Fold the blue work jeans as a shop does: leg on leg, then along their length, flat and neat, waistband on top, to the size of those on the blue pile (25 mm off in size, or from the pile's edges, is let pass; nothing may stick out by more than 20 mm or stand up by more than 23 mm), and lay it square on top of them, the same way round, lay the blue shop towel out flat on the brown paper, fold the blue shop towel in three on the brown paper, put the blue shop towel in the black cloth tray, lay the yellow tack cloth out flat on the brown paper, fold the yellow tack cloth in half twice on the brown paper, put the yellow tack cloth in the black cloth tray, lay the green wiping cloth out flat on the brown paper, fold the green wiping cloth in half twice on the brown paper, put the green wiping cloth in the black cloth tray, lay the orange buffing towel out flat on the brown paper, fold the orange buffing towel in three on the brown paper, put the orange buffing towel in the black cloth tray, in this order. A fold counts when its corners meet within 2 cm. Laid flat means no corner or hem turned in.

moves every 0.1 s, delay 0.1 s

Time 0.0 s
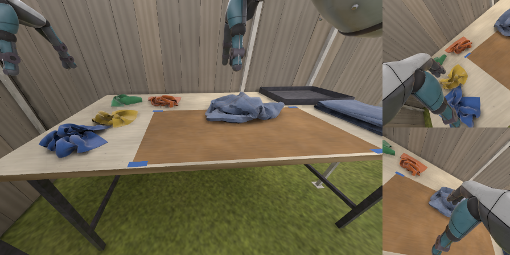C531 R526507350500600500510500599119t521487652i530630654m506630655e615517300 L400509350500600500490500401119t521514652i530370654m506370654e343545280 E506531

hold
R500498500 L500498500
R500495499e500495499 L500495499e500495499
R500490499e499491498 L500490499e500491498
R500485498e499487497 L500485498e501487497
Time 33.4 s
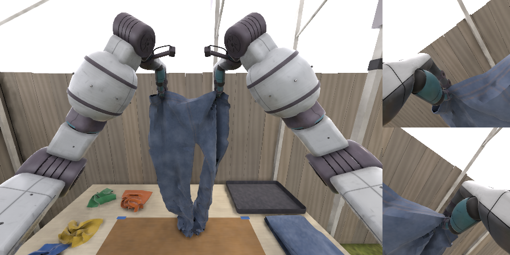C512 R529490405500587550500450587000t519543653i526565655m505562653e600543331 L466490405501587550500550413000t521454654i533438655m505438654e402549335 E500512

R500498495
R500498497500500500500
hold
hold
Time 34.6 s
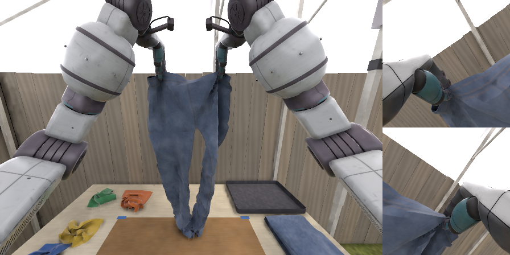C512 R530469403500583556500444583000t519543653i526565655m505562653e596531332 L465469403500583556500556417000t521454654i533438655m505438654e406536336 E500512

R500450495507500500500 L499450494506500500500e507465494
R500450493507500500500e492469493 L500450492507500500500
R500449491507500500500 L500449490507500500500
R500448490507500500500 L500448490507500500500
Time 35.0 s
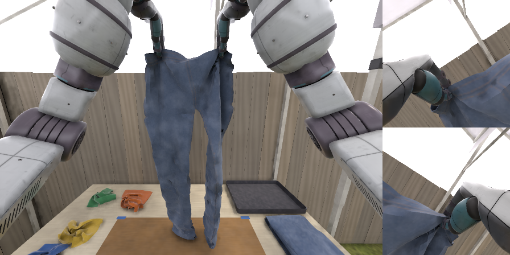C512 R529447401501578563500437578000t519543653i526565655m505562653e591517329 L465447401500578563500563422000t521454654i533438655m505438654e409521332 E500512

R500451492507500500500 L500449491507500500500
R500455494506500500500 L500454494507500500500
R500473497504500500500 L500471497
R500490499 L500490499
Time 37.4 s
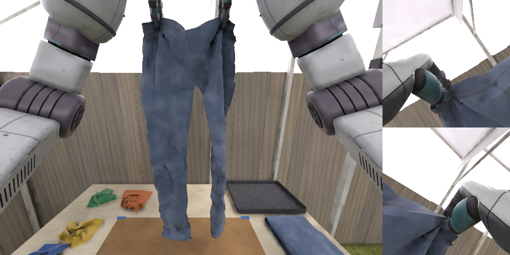C512 R529424398501571571500429571000t519543653i526565655m505562653e585503325 L465423398500571571500571429000t521454654i533438655m505438654e415506328 E500512

hold
hold
hold
hold
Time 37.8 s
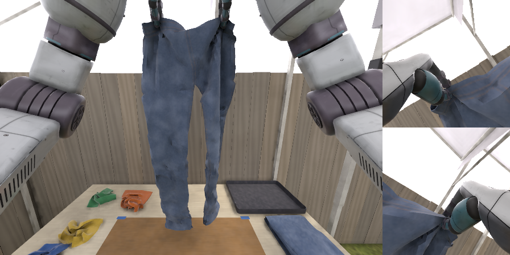C512 R529424398501571571500429571000t519543653i526565655m505562653e585503325 L465423398500571571500571429000t521454654i533438655m505438654e415506329 E500512

hold
hold
hold
hold
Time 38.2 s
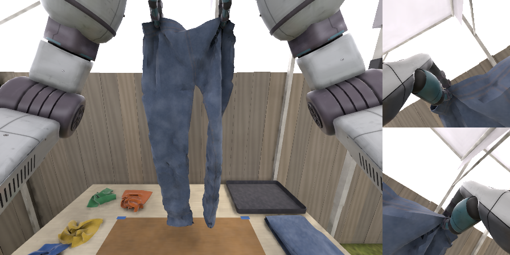C512 R529424398501571571500429571000t519543653i526565655m505562653e585503325 L465423398500571571500571429000t521454654i533438655m505438654e415506328 E500512

hold
hold
hold
hold
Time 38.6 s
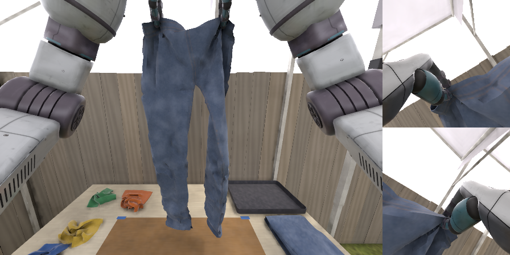C512 R529424398501571571500429571000t519543653i526565655m505562653e585503325 L465423398500571571500571429000t521454654i533438655m505438654e415506329 E500512

hold
hold
hold
hold
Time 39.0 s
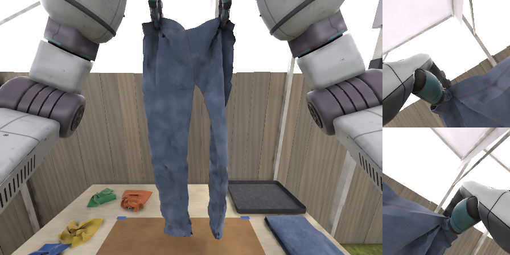C512 R529424398501571571500429571000t519543653i526565655m505562653e585503325 L465423398500571571500571429000t521454654i533438655m505438654e415506329 E500512

hold
hold
hold
hold
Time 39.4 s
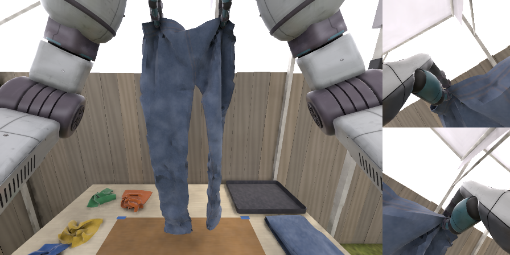C512 R529424398501571571500429571000t519543653i526565655m505562653e585503325 L465423398500571571500571429000t521454654i533438655m505438654e415506328 E500512

hold
hold
hold
hold
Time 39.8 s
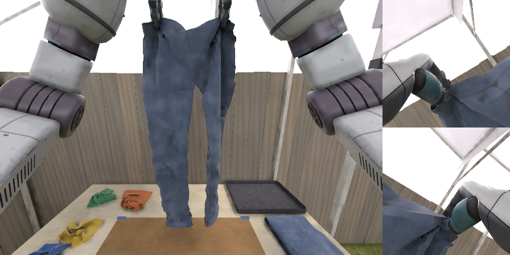C512 R529424398501571571500429571000t519543653i526565655m505562653e585503325 L465423398500571571500571429000t521454654i533438655m505438654e415506329 E500512

hold
hold
hold
hold
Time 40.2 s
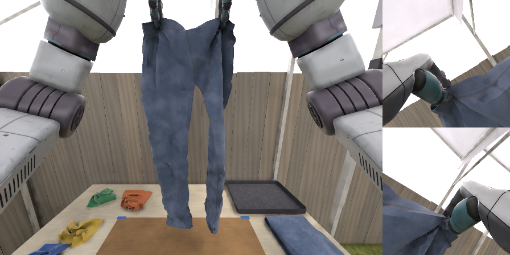C512 R529424398501571571500429571000t519543653i526565655m505562653e585503325 L465423398500571571500571429000t521454654i533438655m505438654e415506328 E500512

hold
hold
hold
hold
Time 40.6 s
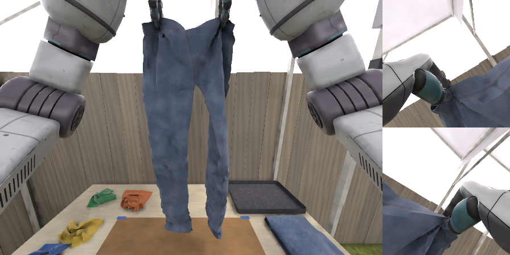C512 R529424398501571571500429571000t519543653i526565655m505562653e585503325 L465423398500571571500571429000t521454654i533438655m505438654e415506329 E500512

hold
hold
hold
hold
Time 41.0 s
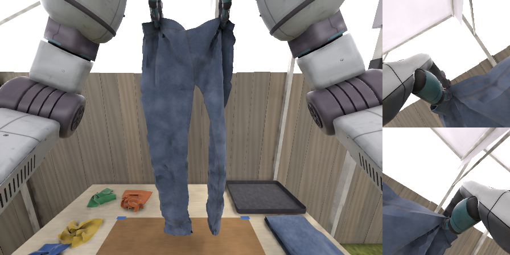C512 R529424398501571571500429571000t519543653i526565655m505562653e585503325 L465423398500571571500571429000t521454654i533438655m505438654e415506328 E500512

hold
hold
hold
hold
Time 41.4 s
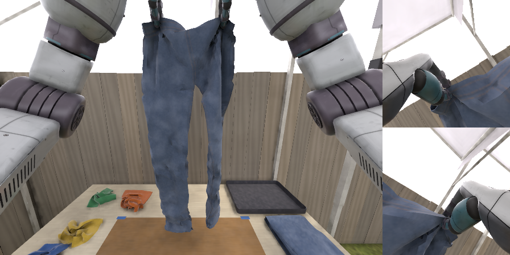C512 R529424398501571571500429571000t519543653i526565655m505562653e585503325 L465423398500571571500571429000t521454654i533438655m505438654e415506329 E500512

hold
hold
hold
hold
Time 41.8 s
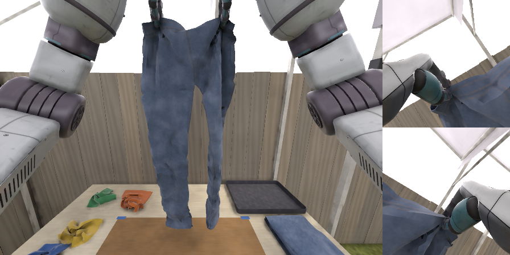C512 R529424398501571571500429571000t519543653i526565655m505562653e585503325 L465423398500571571500571429000t521454654i533438655m505438654e415506328 E500512

hold
hold
hold
hold
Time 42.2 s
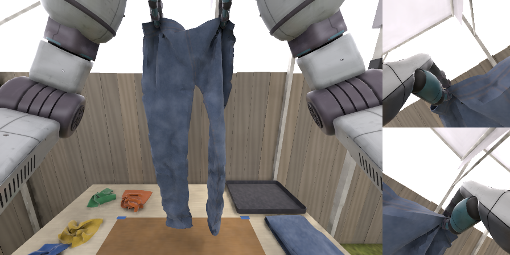C512 R529424398501571571500429571000t519543653i526565655m505562653e585503325 L465423398500571571500571429000t521454654i533438655m505438654e415506328 E500512

hold
hold
R500500501 L500500501
R501503512 L500503512501500500500
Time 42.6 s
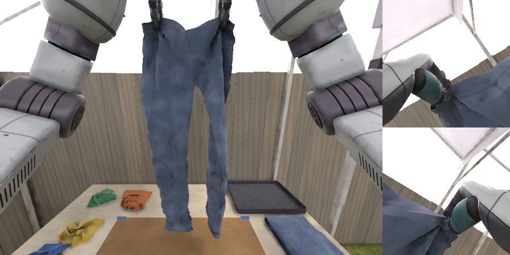C512 R529424398501571571500429571000t519543653i526565655m505562653e585503325 L465423398500571571500571429000t521454654i533438655m505438654e415506328 E500512

R501507524501500500500e500506503 L500508524502500500500
R500510532502500500500 L500511532
R500511534 L500511534502500500500
R500510532502500501500 L500510532e500508504
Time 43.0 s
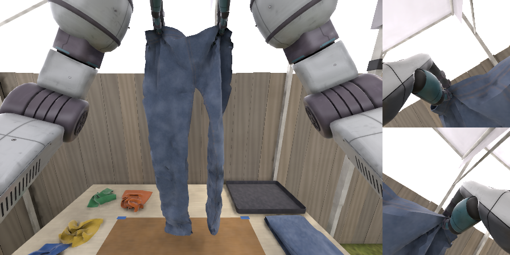C512 R530426407501570572500428570000t519543653i526565655m505562653e585505327 L465426407500570572500572430000t521454654i533438655m505438654e416509331 E500512

R500508528503500501500 L499509529502500500500
R500508527503500500500 L498507526503500500500
R500508527 L499508526503500500500
R501510529502500500500 L500510529
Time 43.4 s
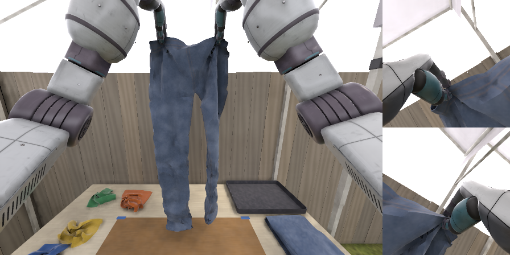C512 R530431421501568573500427568000t519543653i526565655m505562653e582509329 L465431420500568573500573432000t521454654i533438655m505438654e417512332 E500512

R500511531503500500500e497507504 L500512531502500500500
R501512532 L500511532503500500500
R501510531502500500500 L500510531
R500508529503500500500 L500509529503500500500
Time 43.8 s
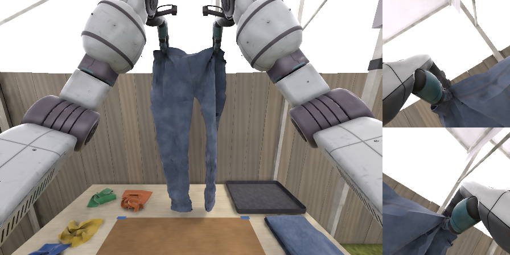C512 R530436435501567574500426567000t519543653i526565655m505562653e580512331 L465436434500566575500575434000t521454654i533438655m505438654e419516334 E500512

R499508527 L499509528
R499513526 L499513527
R499519526 L499519526
R500529525 L500529524e498516505
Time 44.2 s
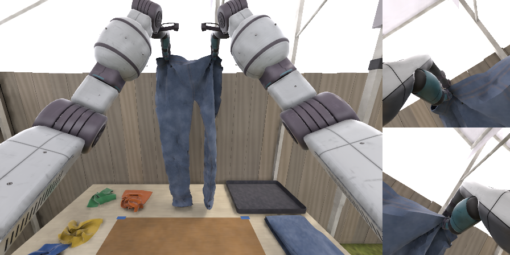C512 R530441448501565576500424565000t519543653i526565655m505562653e576514333 L465441448500565576500576435000t521454654i533438655m505438654e423518335 E500512

R500535524500500500500 L500535523500500499500
R500537522499500501500 L499537522499500499500
R500537521498500501500 L499538521498500500500
R500536520e503518505 L500536520
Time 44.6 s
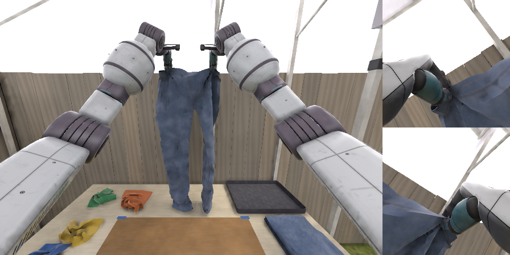C512 R530456460501566575500425566000t519543653i526565655m505562653e575523336 L465456459500566575500575434000t521454654i533438655m505438654e423527338 E500512

R499535519499500500500 L500534520499500500500
R500537519498500500500 L499537520498500500500
R500538521 L500537521498500500500
R500538521499499500500 L500538522498500500500
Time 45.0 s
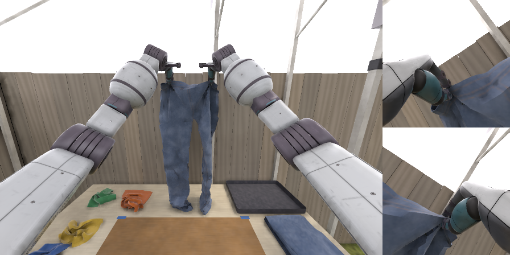C512 R530473469501568573501427568000t519543653i526565655m505562653e575531338 L465472469500568574500574432000t521454654i533438655m505438654e423535340 E500512

R501538521498499500500 L500537522e500515503
R501538519498500500500 L500537519499500500500
R500538515498500500500 L500538515498500500500
R500541507498500500500e507523502 L500542508498500500500
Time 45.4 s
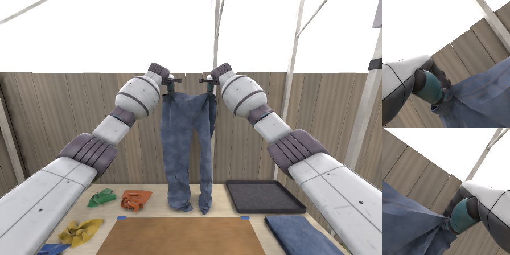C512 R530490478501570571500429570000t519543653i526565655m505562653e574540340 L465489478500570572500572430000t521454654i533438655m505438654e423543341 E500512

R501544500498500500500 L500545500498500500500
R501548497498500500500 L500548497498500500500
R501548497498500500500 L499547497497500500500
R500547497497500500500e512528497 L499547497497500500500e488529496
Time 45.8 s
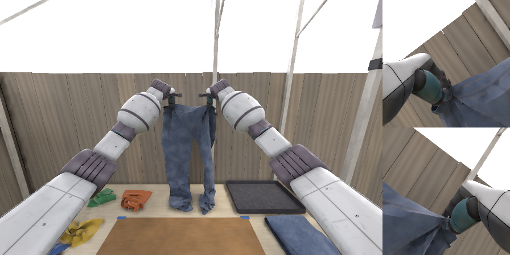C512 R530510480501572569500431572000t519543653i526565655m505562653e579552340 L465509480499572569500569428000t521454654i533438655m505438654e420557341 E500512

R500547497497500500500 L499547496497500500500
R500547497497500501500 L499548496497500499500
R500549495497500501500 L501549495497500499500
R501545487497500500500e517529492 L500545488498500500500
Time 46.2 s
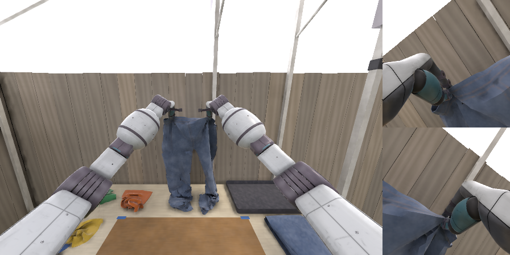C512 R530532479501575566500434575000t519543653i526565655m505562653e583566339 L465531479500575566500566425000t521454654i533438655m505438654e416571339 E500512

R500541477 L500540478498500500500
R500537470498500500500 L501537470498500500500e478531486
R500536467 L500535466498500500500
R500535466498500500500 L500535466498501500500
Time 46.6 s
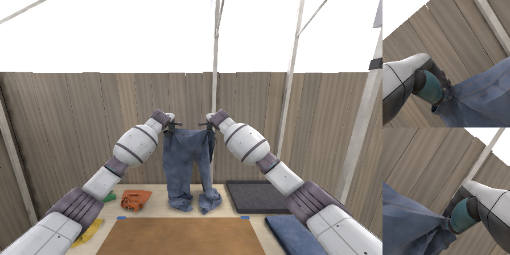C512 R530551470501577564500436577000t519543653i526565655m505562653e591580333 L465550470500577564501564423000t521454654i533438655m505438654e408586334 E500512

R500537467497499500500 L500537467498501500500
R501537468e521525483 L500538469497500500500
R501537468498500500500 L501538469
R501536468498500500500 L501537468498500500500
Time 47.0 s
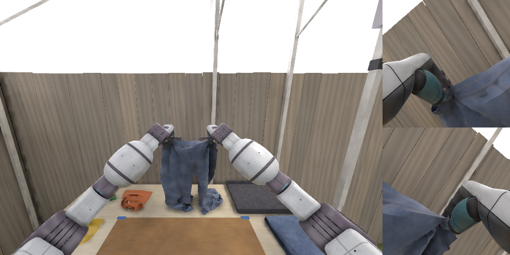C512 R530567456501578562500438578000t519543653i526565655m505562653e601594326 L465566456500578563500563422000t521454654i533438655m505438654e400600326 E500512

R501536467497500500500 L500537467498500500500e483523479
R500535467 L499536467498500500500
R499536468498500500500e515520480 L499538467497500500500
R501538469 L500540468
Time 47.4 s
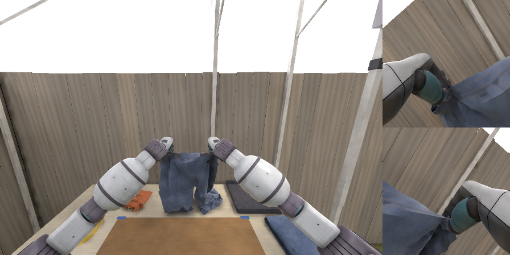C512 R530583442500579561500439579000t519543653i526565655m505562653e608605317 L465583442500579561500561421000t521454654i533438655m505438654e392612316 E500512

R501537469498500500500 L500538469498500501500
R501537468497500500500 L501537469498500501500
R500533470e513515480 L501534471498500500500e489517478
R501520481 L500521482
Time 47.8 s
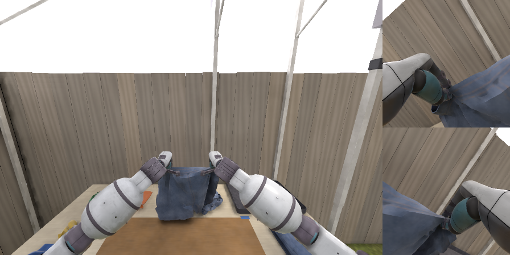C512 R530600428500581559500441581000t519543653i526565655m505562653e614615306 L465600428500581559500559419000t521454654i533438655m505438654e387623305 E500512

L500506494
R500500501
hold
R500501500499500500500
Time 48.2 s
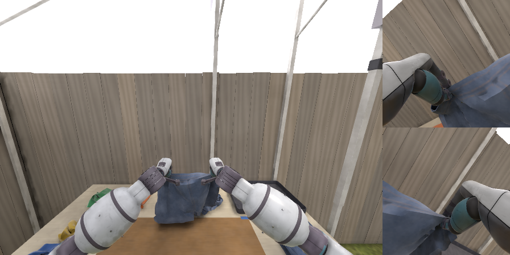C512 R530605423501581558500442581000t519543653i526565655m505562653e617617303 L465605423500581559500559419000t521454654i533438655m505438654e385625301 E500512

hold
hold
hold
E500510
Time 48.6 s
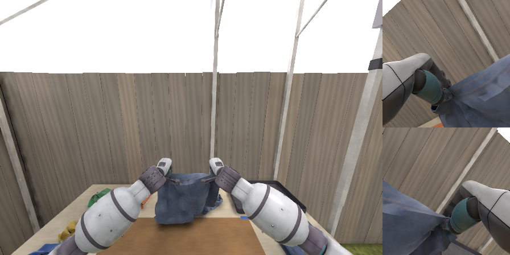C512 R530606423501582558500442582000t519543653i526565655m505562653e617617303 L465606423500581558500558419000t521454654i533438655m505438654e385625301 E500512

E500536
E500569
E500595
E500605
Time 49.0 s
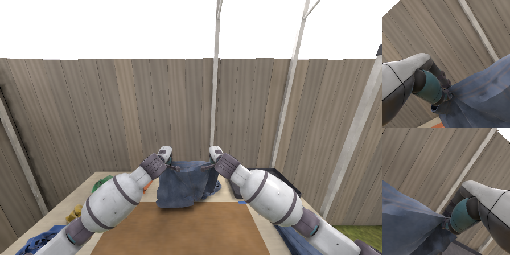C519 R530603423501582558500442582000t519543653i526565655m505562653e617614303 L465603423500581558500558419000t521454654i533438655m505438654e385623301 E500519

E500593
E500563
hold
hold
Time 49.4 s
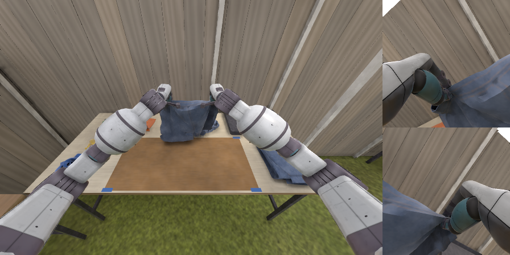C542 R530596425501582558500442582000t519543653i526565655m505562653e617607305 L465595425500581558500558419000t521454654i533438655m505438654e385615303 E500542

hold
hold
hold
hold
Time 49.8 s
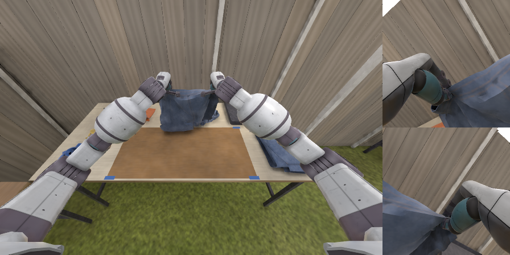C545 R530595425501582558500442582000t519543653i526565655m505562653e617606305 L465595425500581558500558419000t521454654i533438655m505438654e385614303 E500545

hold
hold
hold
hold
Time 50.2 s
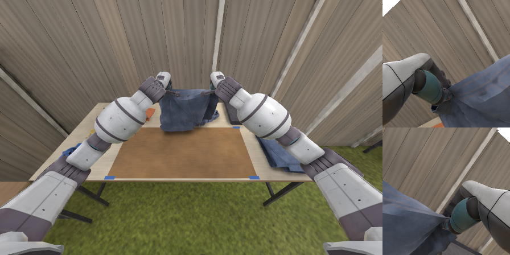C545 R530595425501582558500442582000t519543653i526565655m505562653e617606305 L465595425500581558500558419000t521454654i533438655m505438654e385614303 E500545

hold
hold
R500515486 L500515486
R500530473501500500500 L500531473501500500500
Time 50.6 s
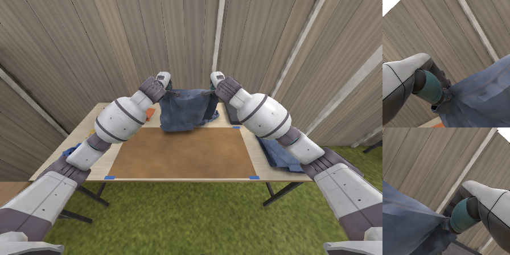C545 R530595425501582558500442582000t519543653i526565655m505562653e617606305 L465595425500581558500558419000t521454654i533438655m505438654e385614303 E500545

R500539466502500500500e512522471 L500539467502500500500
R500534466503500500500 L499534467e488518468
R500535468502500500500 L499535468502500500500
R500538469501500500500 L500538469
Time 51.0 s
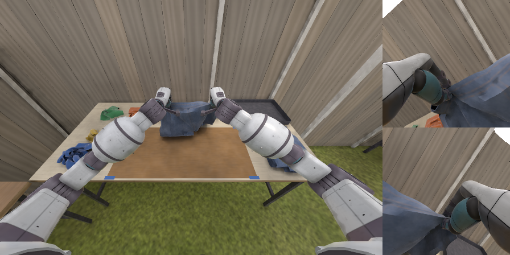C545 R530611411500580560500440580000t519543653i526565655m505562653e621614294 L465611411500580560500560420000t521454654i533438655m505438654e380623291 E500545

R500538469501500500500e508517470 L501539468501500500500e492517466
R501534471 L500534471502499500500
R501521482501500500500 L500522482
R499507494 L500507494
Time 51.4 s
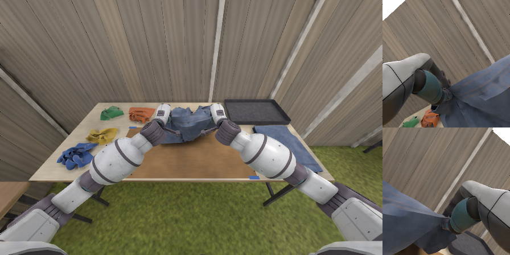C545 R530626398500579561500439579000t519543653i526565655m505562653e625622281 L465627398500578562501562422000t521454654i533438655m505438654e377630275 E500545

R500500501 L500500500
hold
R500501500
hold
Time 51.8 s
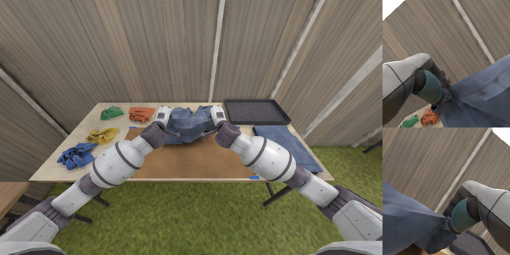C545 R530627397500579562500438579000t519543653i526565655m505562653e625623278 L465627397500578562501562422000t521454654i533438655m505438654e377632273 E500545

R500498498 L500498499
L500498500
R500499500
hold
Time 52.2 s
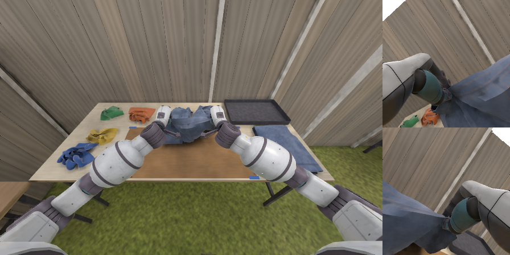C545 R530627397500579562500438579000t519543653i526565655m505562653e625623279 L465627398500578562501562422000t521454654i533438655m505438654e377631274 E500545

hold
hold
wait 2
B494500500
B481500500
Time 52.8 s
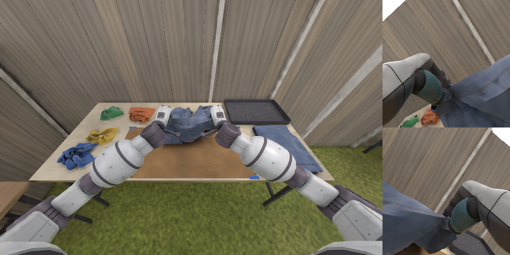C545 R530627397500579562500438579000t519543653i526565655m505562653e625623279 L465627398500578562501562422000t521454654i533438655m505438654e377631274 E500545

B466500501
B453500501
B445499501
B442499500
